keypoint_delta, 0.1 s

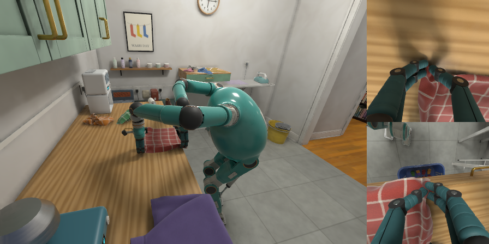R 15 533 781, 5 98 -20, 25 -20 -95, 0, tips 0 -9 146, 12 2 147, -12 3 148. L -213 536 731, -1 100 0, -25 0 97, 2, tips 0 10 146, 12 -7 147, -12 -10 146. Base. Camera 1433, 1 44 90, 100 -3 0

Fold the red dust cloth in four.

R498501500t500521489i500483491m500483491 L500504499501499495499499504t500496500i500506500m500505500 B500500500
